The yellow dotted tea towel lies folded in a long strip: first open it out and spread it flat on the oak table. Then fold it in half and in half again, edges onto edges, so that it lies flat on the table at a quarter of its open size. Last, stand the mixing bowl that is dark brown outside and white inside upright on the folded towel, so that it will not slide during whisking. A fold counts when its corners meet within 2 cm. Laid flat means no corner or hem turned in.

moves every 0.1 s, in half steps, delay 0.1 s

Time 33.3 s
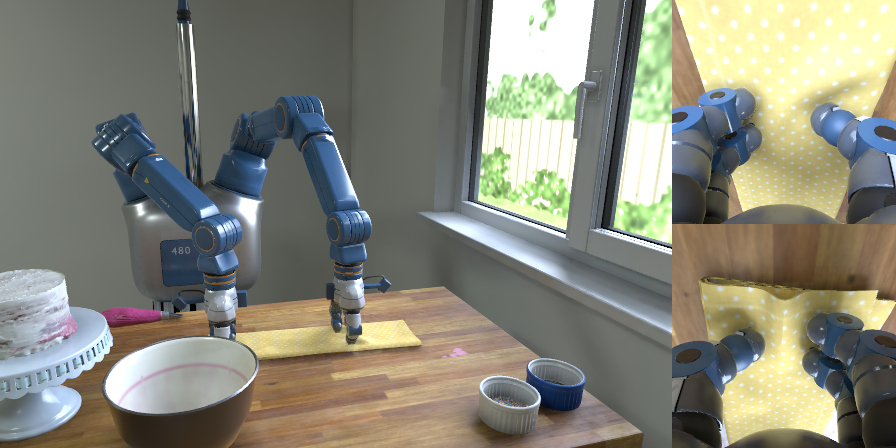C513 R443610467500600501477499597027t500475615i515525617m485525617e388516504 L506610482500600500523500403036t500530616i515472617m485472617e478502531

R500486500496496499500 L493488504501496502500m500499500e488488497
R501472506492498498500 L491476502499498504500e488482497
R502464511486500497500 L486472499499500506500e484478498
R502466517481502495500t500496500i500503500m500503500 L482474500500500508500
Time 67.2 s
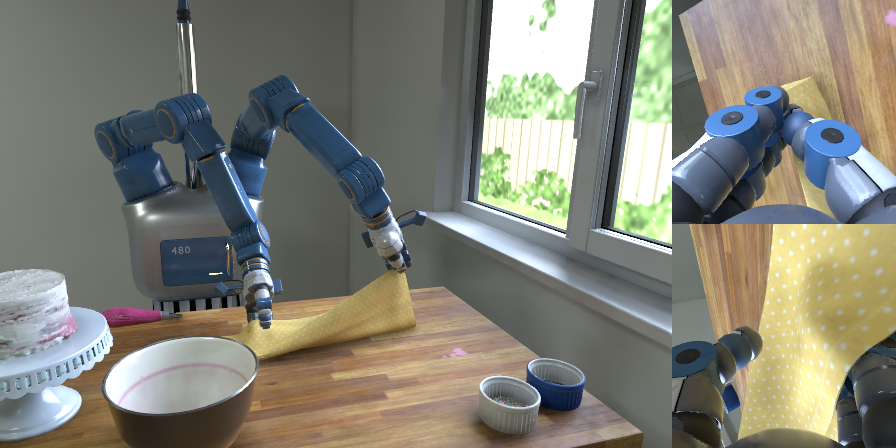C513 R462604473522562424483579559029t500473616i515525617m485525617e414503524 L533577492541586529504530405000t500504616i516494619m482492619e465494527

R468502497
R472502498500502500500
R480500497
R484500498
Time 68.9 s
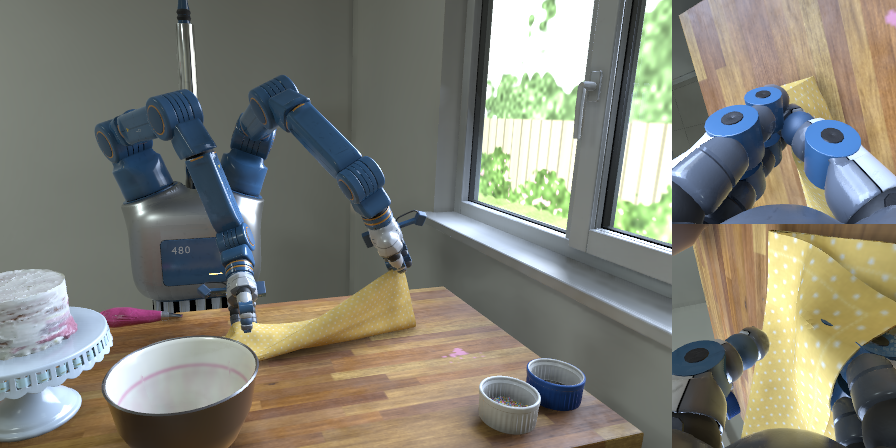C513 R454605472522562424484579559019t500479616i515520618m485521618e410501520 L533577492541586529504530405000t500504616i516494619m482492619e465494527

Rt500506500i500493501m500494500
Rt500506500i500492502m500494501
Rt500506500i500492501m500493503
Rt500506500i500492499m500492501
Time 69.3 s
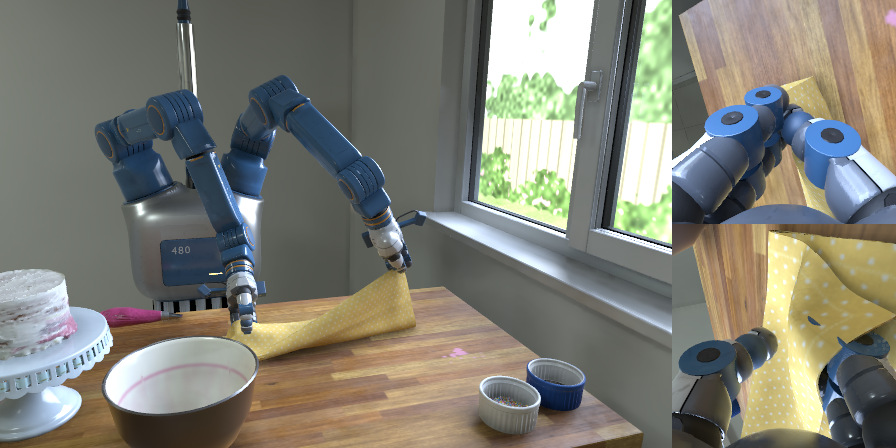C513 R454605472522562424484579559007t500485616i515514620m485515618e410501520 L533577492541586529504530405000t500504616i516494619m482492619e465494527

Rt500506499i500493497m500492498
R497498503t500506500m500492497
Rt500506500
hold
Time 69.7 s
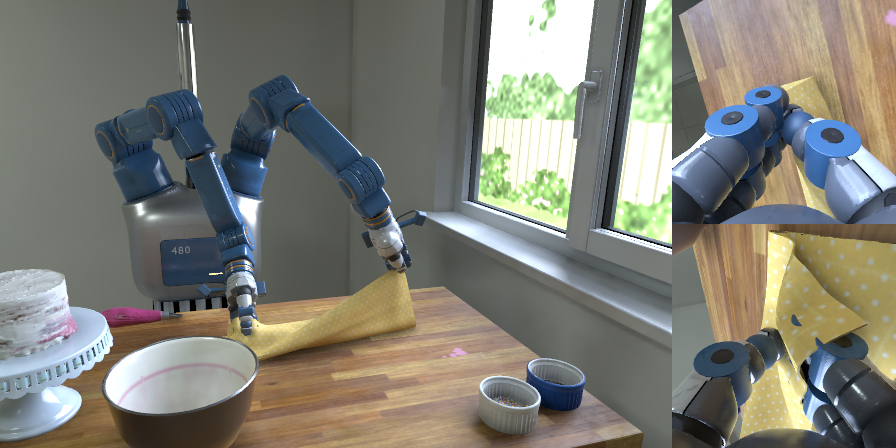C513 R454605472522561424484579559000t500491617i515508619m485508620e410501520 L533577492541586529504530405000t500504616i516494619m482492619e465494527

R500498502t500501499
R499498504
Ri499501500
R501498502t500505498i499500500m501500500
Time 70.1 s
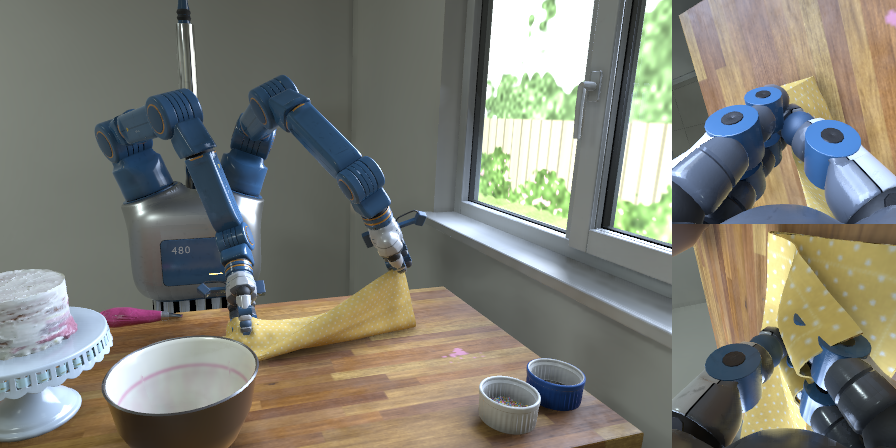C513 R454604473522562424484579559000t500492618i516509620m484508620e410501521 L533577492541586529504530405000t500504616i516494619m482492619e465494527

R500498502t500508496i499498499m501499499
R499498504t500509496i499497499m501497499
R500492502
R500484500i499496498
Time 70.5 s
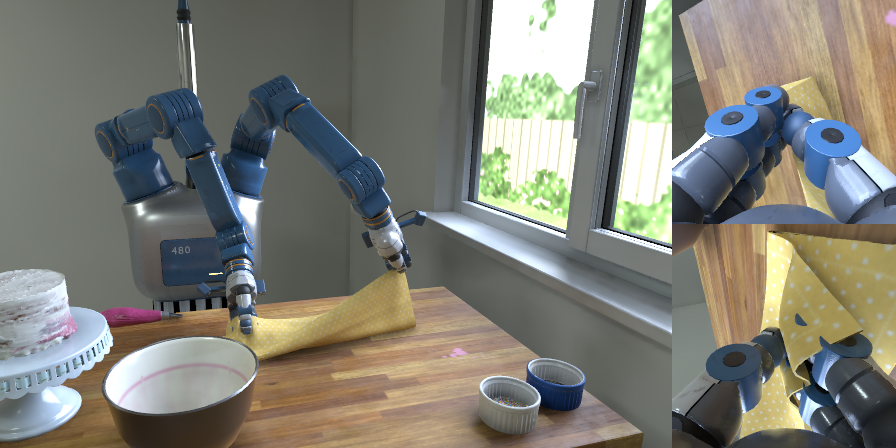C513 R454604473522562424484579559000t500493617i516510620m484508620e410500521 L533577492541586529504530405000t500504616i516494619m482492619e465494527

R500474500t500507496i499495498
R500464500
R500456500
R500446500
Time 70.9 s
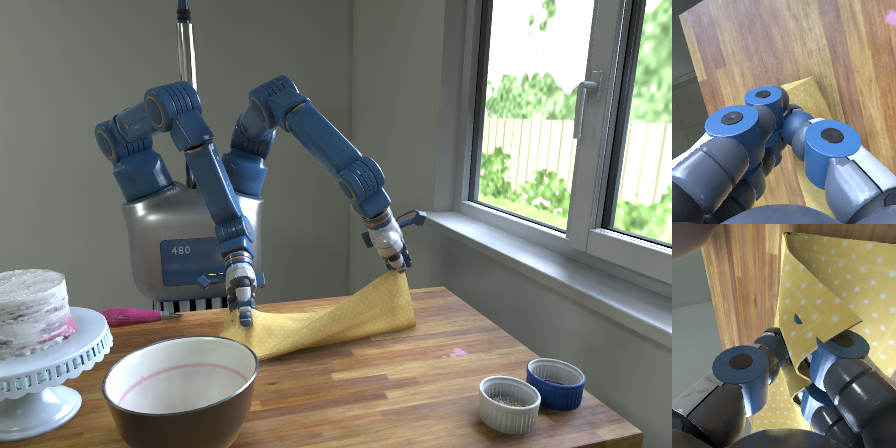C513 R454599473522562424484579559000t500495617i516510620m484509620e409496521 L533577492541586529504530405000t500504616i516494619m482492619e465494527

R500444500
R500446500
R500454500
R500462500
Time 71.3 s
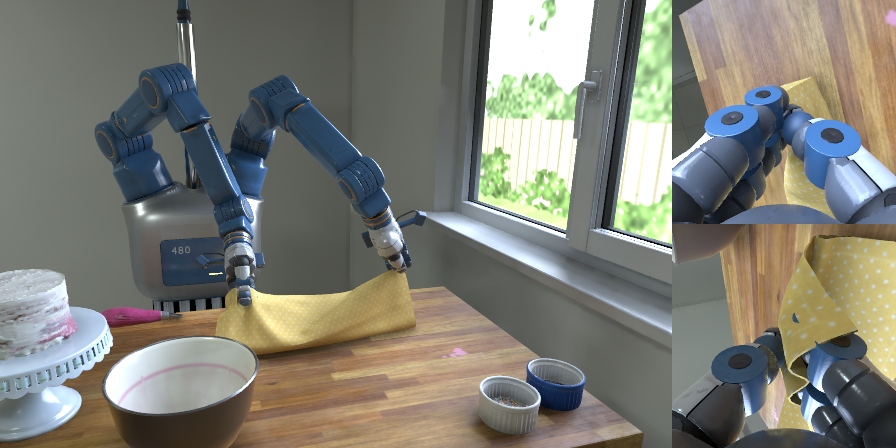C513 R454588473522561424484579559000t500494617i516510620m484509620e407486523 L533577492541586529504530405000t500504616i516494619m482492619e465494527

R500476500
R500488500
hold
hold
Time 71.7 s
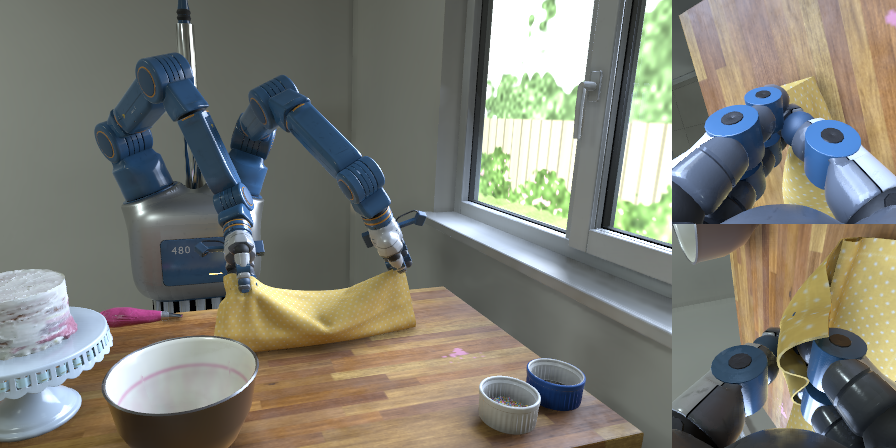C513 R454582473522562424484579559000t500494617i516510620m484509620e405481525 L533577492541586529504530405000t500504616i516494619m482492619e465494527

hold
hold
hold
hold
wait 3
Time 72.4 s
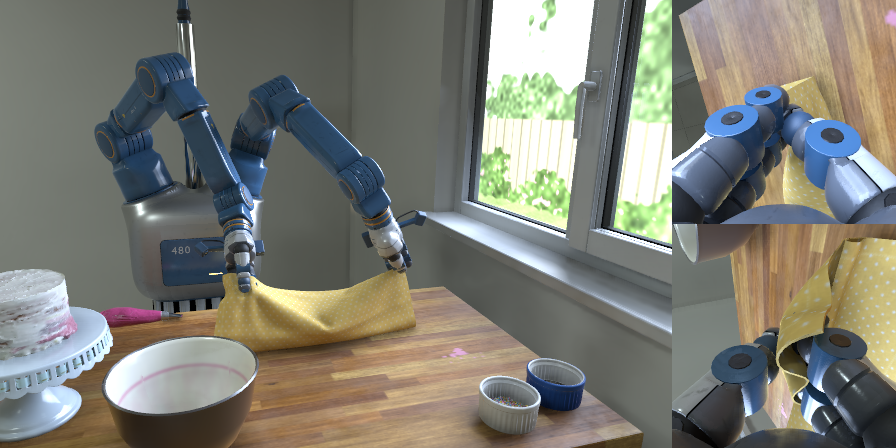C513 R454582473522562424484579559000t500495617i516510620m484509620e405481525 L533577492541586529504530405000t500504616i516494619m482492619e465494527

hold
hold
hold
hold
hold
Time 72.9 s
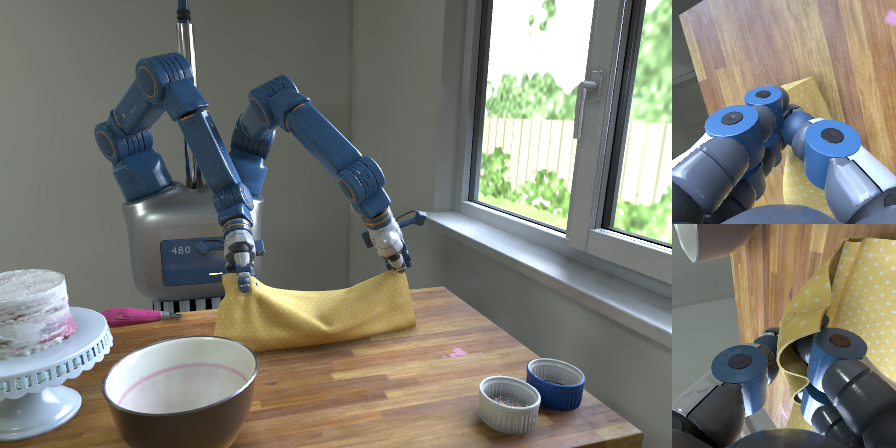C513 R454582473522562424484579559000t500495617i516510620m484509620e405481525 L533577492541586529504530405000t500504616i516494619m482492619e465494527

hold
hold
hold
hold
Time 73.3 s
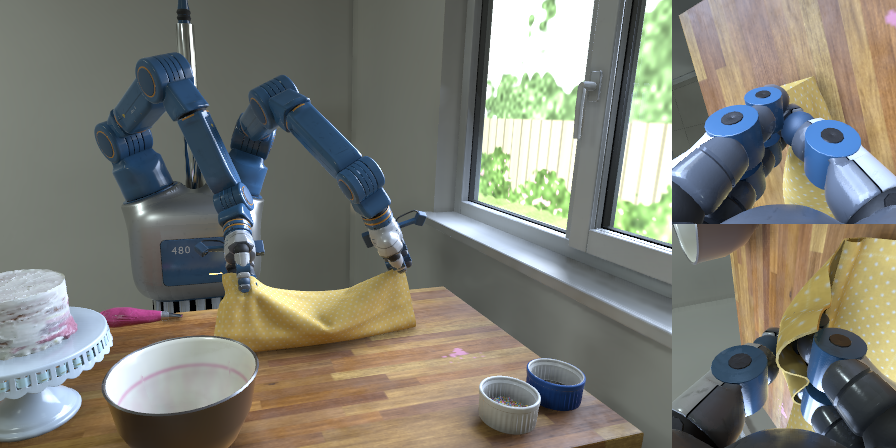C513 R454582473522562424484579559000t500495617i516510620m484509620e405481525 L533577492541586529504530405000t500504616i516494619m482492619e465494527

hold
hold
hold
hold
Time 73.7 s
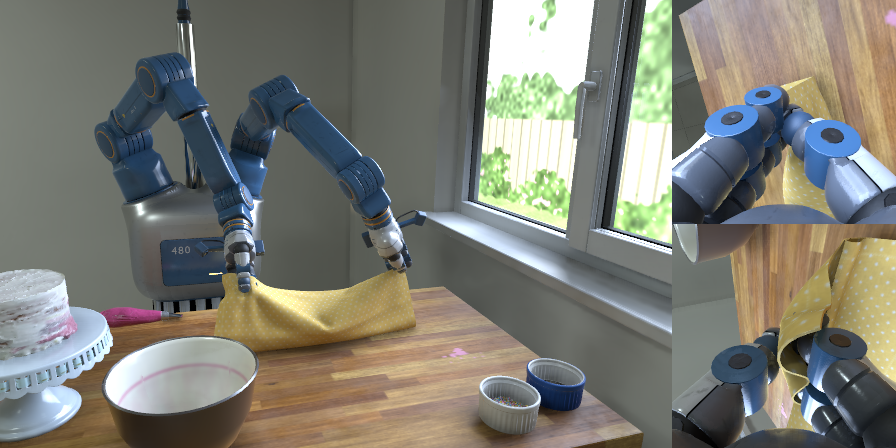C513 R454582473522562424484579559000t500495617i516510620m484509620e405481525 L533577492541586529504530405000t500504616i516494619m482492619e465494527

hold
hold
hold
hold
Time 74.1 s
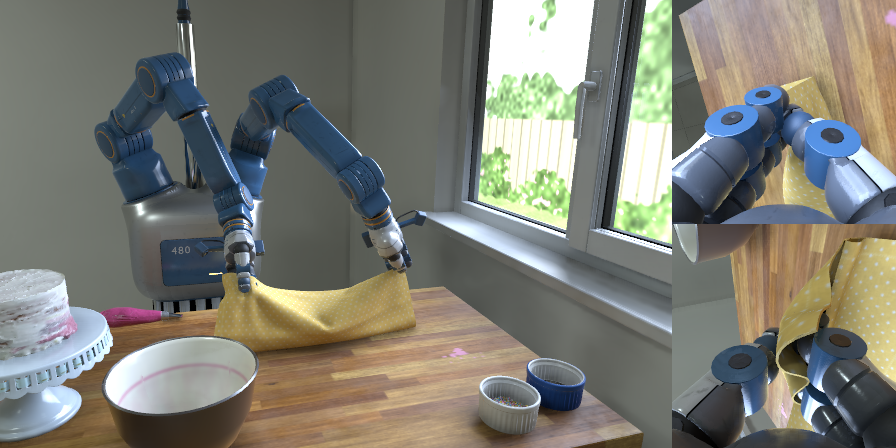C513 R454582473522562424484579559000t500495617i516510620m484509620e405481525 L533577492541586529504530405000t500504616i516494619m482492619e465494527

hold
hold
hold
hold
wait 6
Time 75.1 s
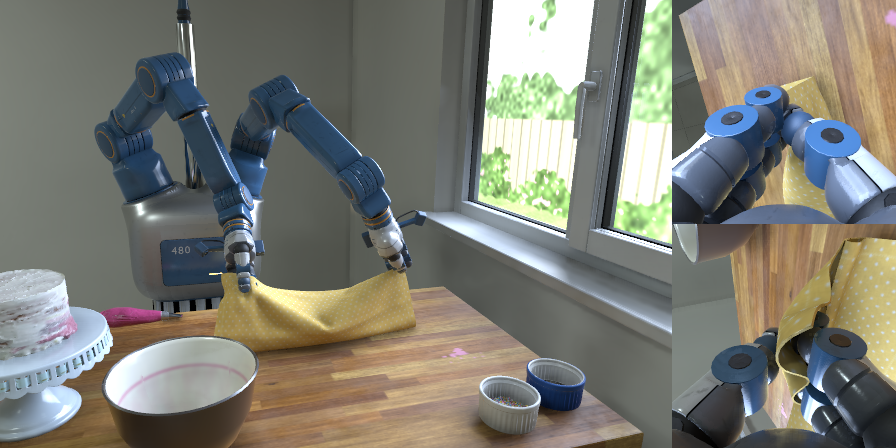C513 R454582473522562424484579559000t500495617i516510620m484509620e405481525 L533577492541586529504530405000t500504616i516494619m482492619e465494527

hold
hold
hold
Rm501495498
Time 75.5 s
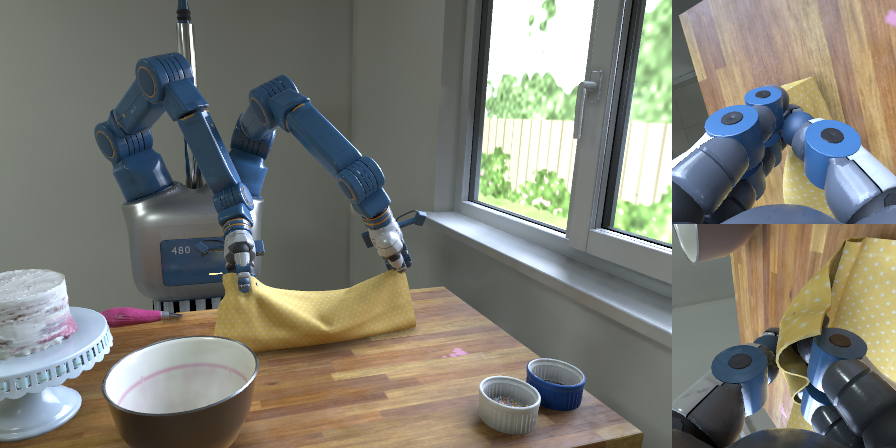C513 R454582473522562424484579559000t500495617i516510620m484509620e405481525 L533577492541586529504530405000t500504616i516494619m482492619e465494527

hold
hold
hold
hold
hold
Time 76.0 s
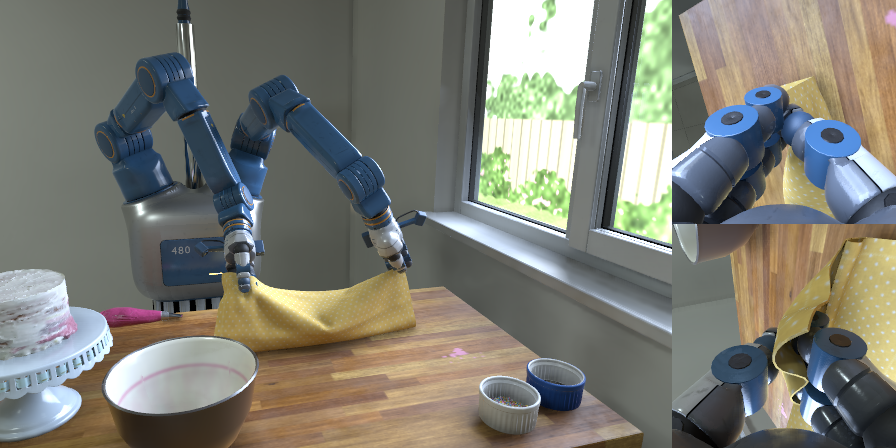C513 R454582473522562424484579559000t500495617i516510620m484509620e405481525 L533577492541586529504530405000t500504616i516494619m482492619e465494527

hold
hold
hold
hold
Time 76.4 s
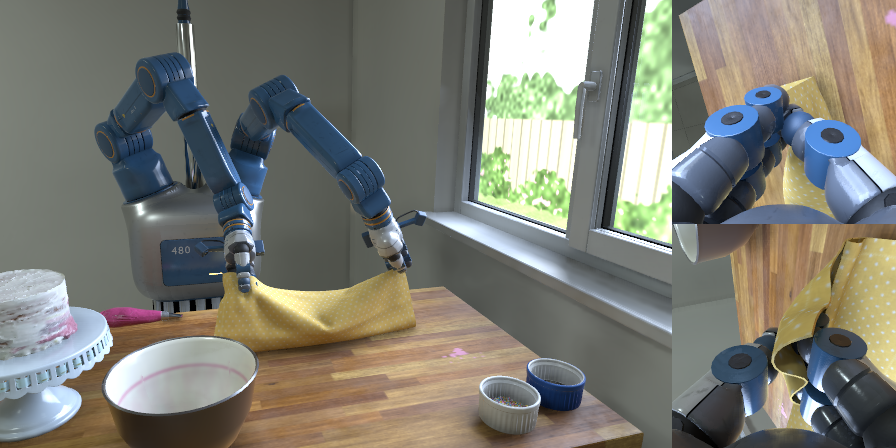C513 R454582473522562424484579559000t500495617i516510620m484509620e405481525 L533577492541586529504530405000t500504616i516494619m482492619e465494527

hold
hold
hold
hold
hold
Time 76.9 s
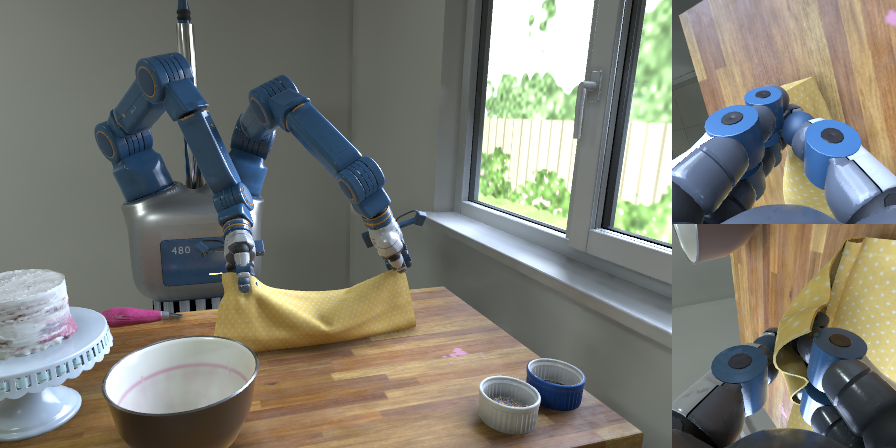C513 R454582473522562424484579559000t500495617i516510620m484509620e405481525 L533577492541586529504530405000t500504616i516494619m482492619e465494527

hold
hold
hold
hold
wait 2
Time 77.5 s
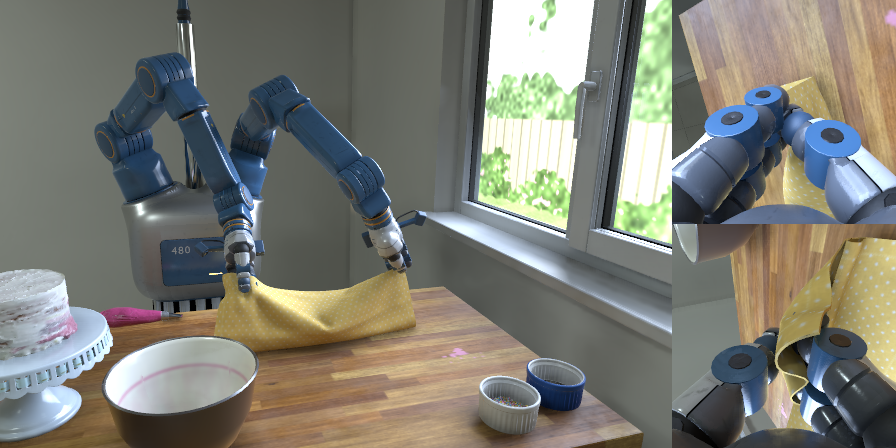C513 R454582473522562424484579559000t500495617i516510620m484509620e405481525 L533577492541586529504530405000t500504616i516494619m482492619e465494527

L498502510500500502500
L497506522497500503500
L495510532494500507500
L495512540494500509500
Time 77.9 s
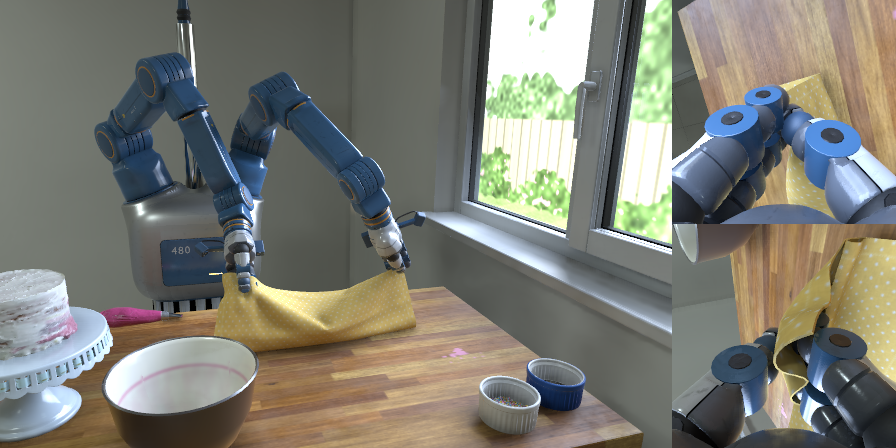C513 R454582473522562424484579559000t500495617i516510620m484509620e405481525 L533579495540588528503529404000t500504616i516494619m482492619e465492528

L493518548494500509500
L494522554493500511500
L493530556491500512500
L494538554491500512500
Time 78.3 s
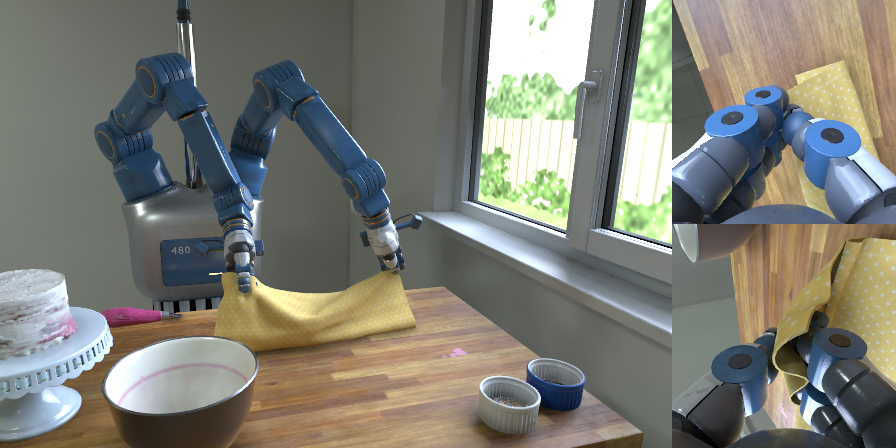C513 R454582473522562424484579559000t500495617i517510620m484509620e405481525 L532583506533592523501524403000t500504616i516494619m482492619e467485531

L495540548491500512500
L497540540493500511500
L496534534494500509500
L496530528494500507500
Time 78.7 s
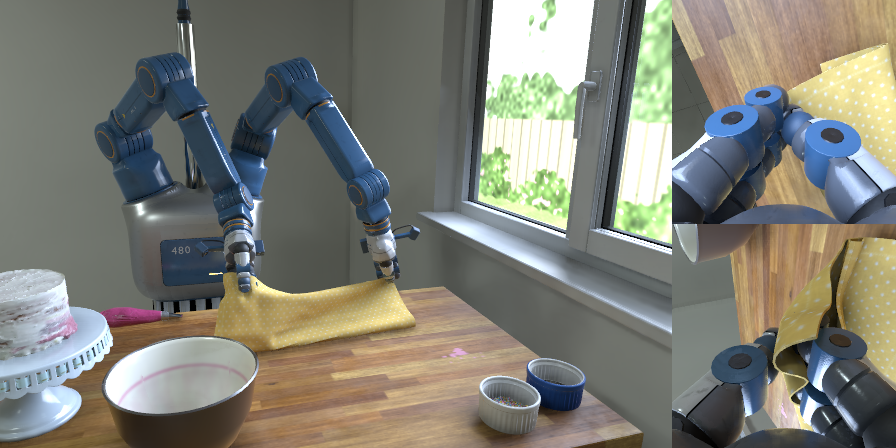C513 R454582473522562424484579559000t500495617i517510620m484509620e405481525 L531592515525595518499518402000t500504616i516494619m482492619e474483535

L497522520497500505500
L499516514497500503500
L500508510
hold
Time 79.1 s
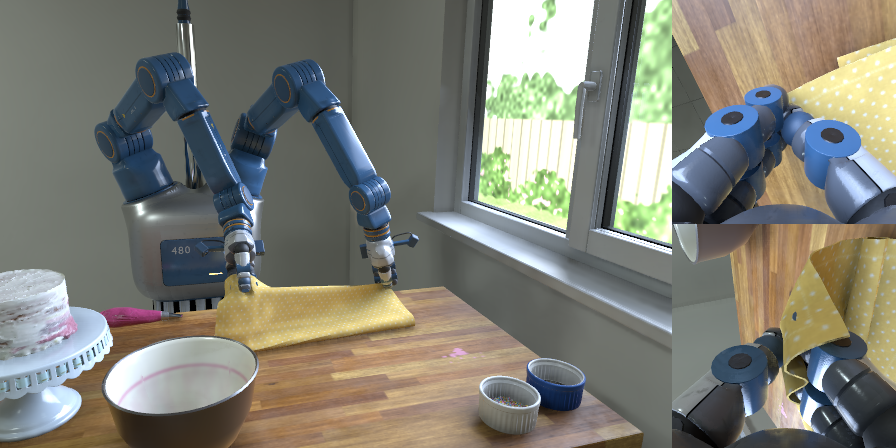C513 R454582473522562424484579559000t500495617i517510620m483509620e405481525 L530597519522596515499516401000t500504616i516494619m482493619e478483537

hold
hold
L502500500
hold
hold
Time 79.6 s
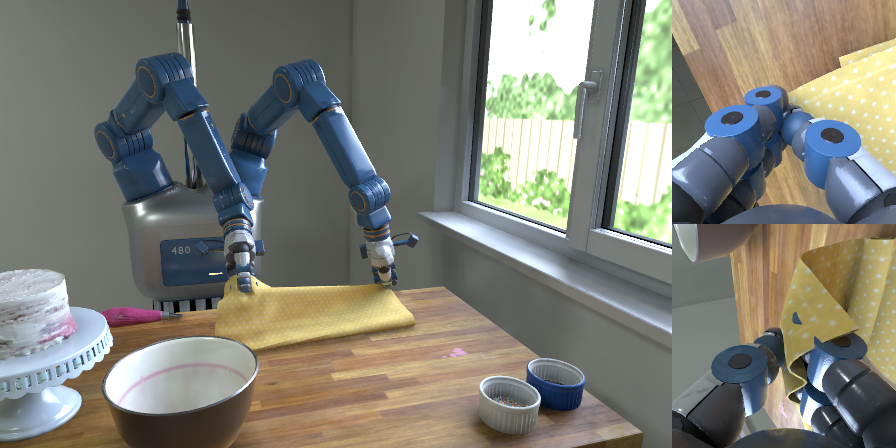C513 R454582473522562424484579559000t500495617i517510620m483509620e405481525 L530597519522596515499515401000t500504616i516494619m482493619e478483537

L500498502
L499498504t500503501i499495502m503497502
L499498506t500519503i499480503m503482502
Lt500533500i499469499m503471499
L499498504i500473498
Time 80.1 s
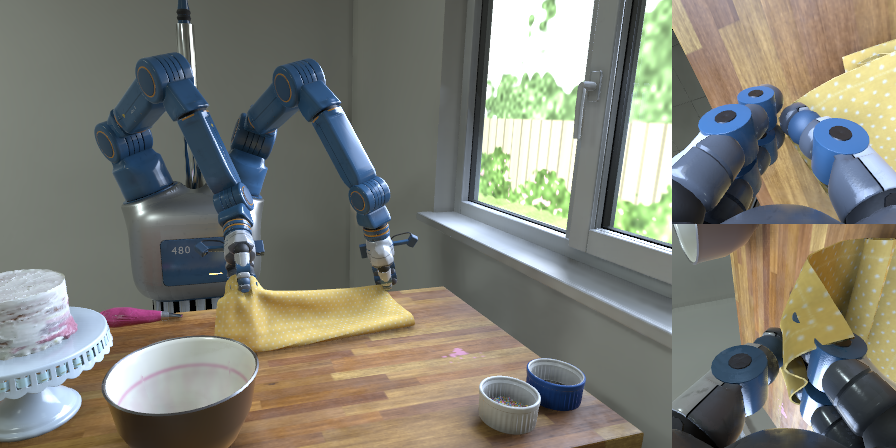C513 R454582473522561424484579559000t500495617i517510620m483509620e405481525 L530597520522596515499516401004t500513618i515487621m484486620e478483537

Lt500519498
L499498504t500511498i500487498m500488498
hold
L499498504i500496499
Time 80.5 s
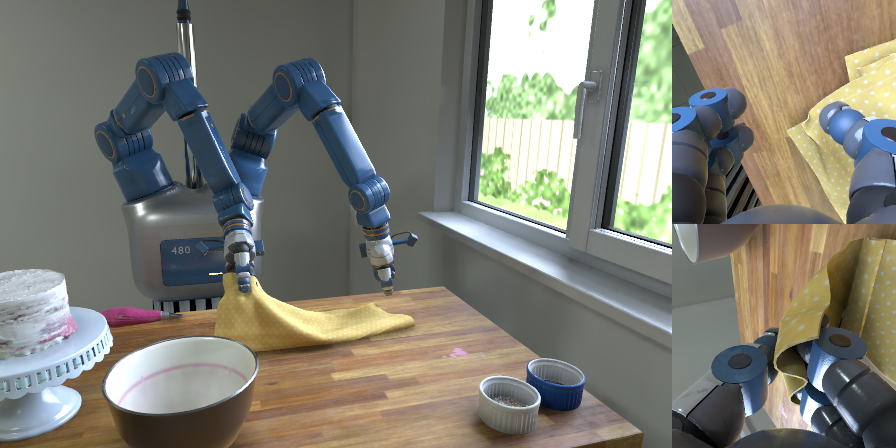C513 R454582473522561424484579559000t500495617i517510620m483509620e405481525 L530596521522596515499515401050t500537616i515464618m485465618e478483538

L499498506
L497492505
L497484503
L499476504
